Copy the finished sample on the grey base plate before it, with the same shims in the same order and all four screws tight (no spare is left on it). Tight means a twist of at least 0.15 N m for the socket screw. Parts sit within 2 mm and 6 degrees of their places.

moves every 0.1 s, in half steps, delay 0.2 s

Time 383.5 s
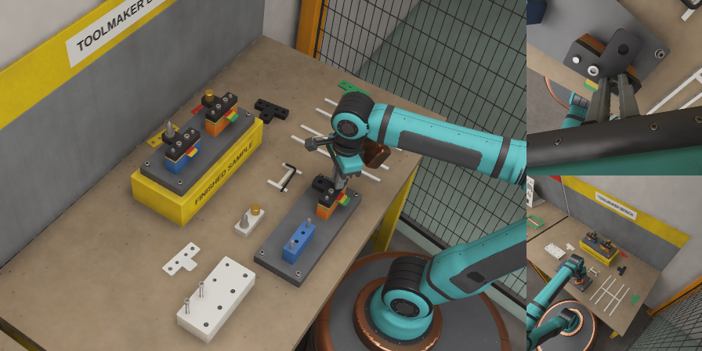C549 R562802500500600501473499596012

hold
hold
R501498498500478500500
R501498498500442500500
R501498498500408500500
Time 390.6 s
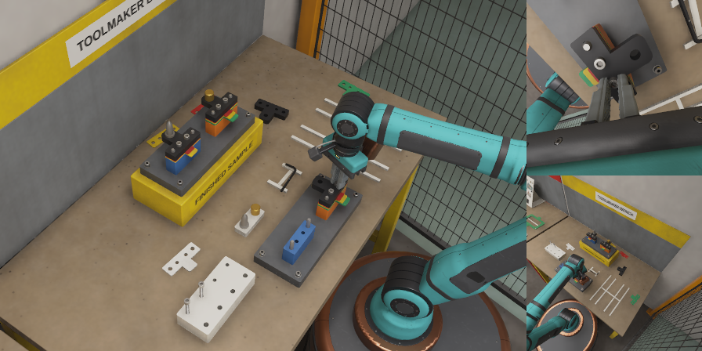C549 R562802500500600501447500585012

hold
hold
hold
R500498500500500500500
hold
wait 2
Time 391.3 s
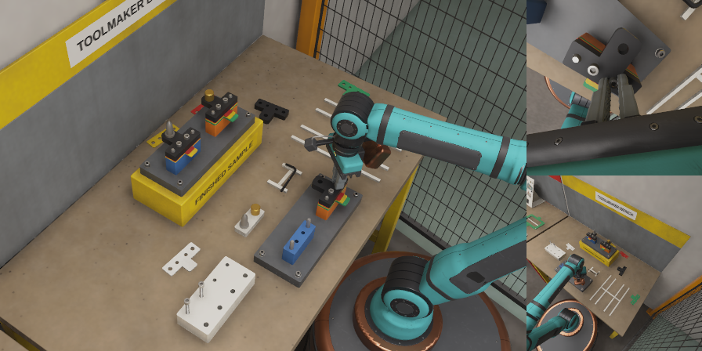C549 R562802500501600500473500596012

R500498500500500500514
R500498500500500500508
hold
R500500500
R500500500500490500500
R499498502500456500500
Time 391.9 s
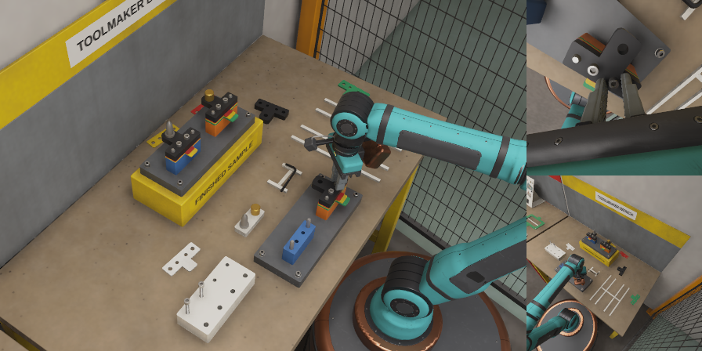C549 R562802500501600500473500596020

R498498501500420500500
R498498499500396500500
R498498499500388500500
R501498498500388500500
R501498499500388500500
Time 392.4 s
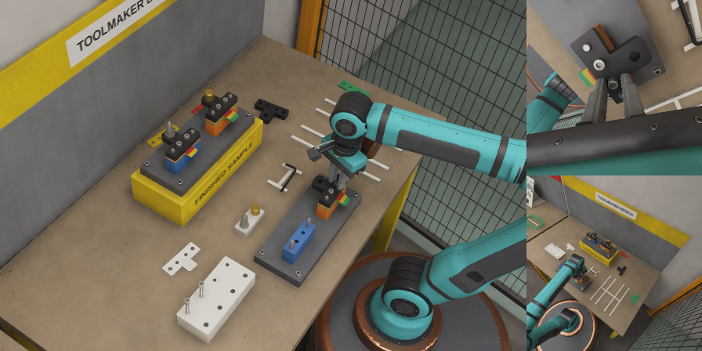C549 R562802500501600501431500573020

R502498499501388502500
R500498500501396502500
R500500500500428500500
hold
hold
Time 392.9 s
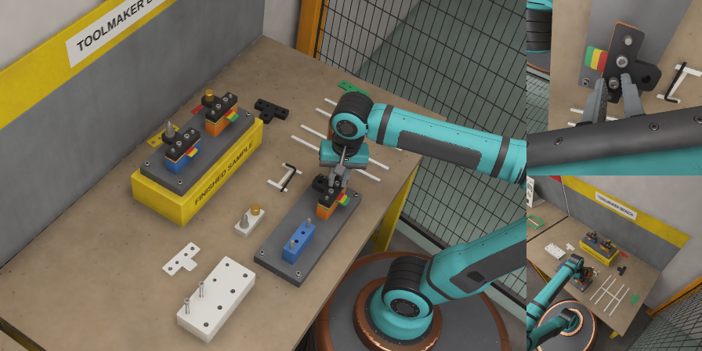C549 R562802500500600501400500498020

hold
R502498500
R502498500500500502480
hold
hold
hold
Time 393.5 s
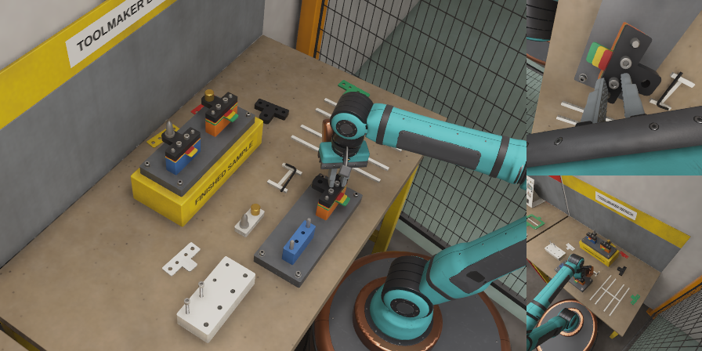C549 R562802500500600501401500489013

R500498500500510500500
R500498500500544500500
R502498500500578500500
R502498500500602500500
R502498500500610500500
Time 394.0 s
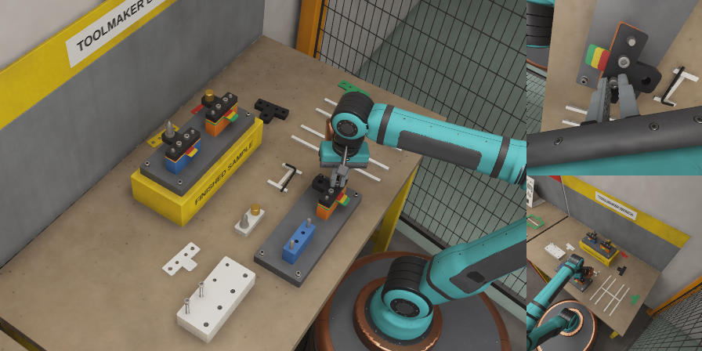C549 R562802500500600501400499504012

R502498499500612500500
R500498500500614500500
R501500502500614500500
R500500503500604500500
R499500502500570500500
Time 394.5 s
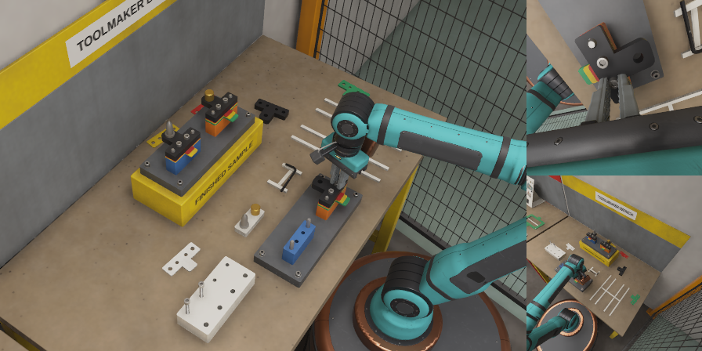C549 R562802500500600501437499578012

R499500502500534500500
hold
hold
hold
R500500500500500500500
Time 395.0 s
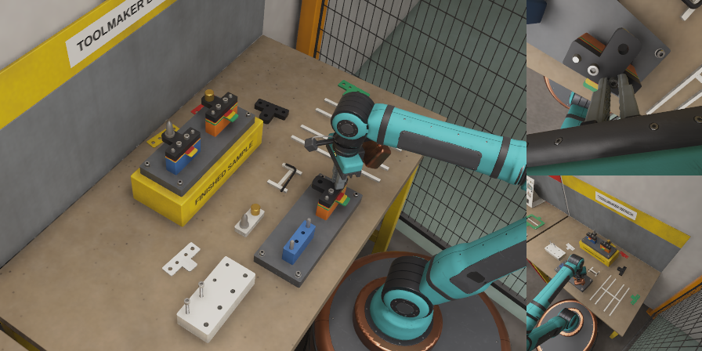C549 R562802500501600501473500596012

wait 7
R500498500500500500514
R500498500500500500508
hold
hold
hold
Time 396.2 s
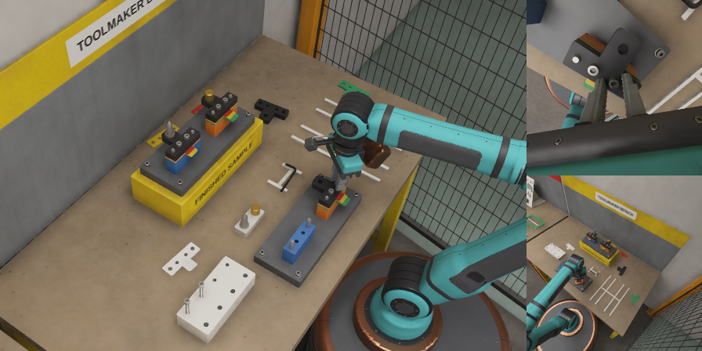C549 R562802500501600501473500596021

R500500500500472500500
R498498501500432500500
R497498501500402500500
R500498500500390500500
R503498499500388500500
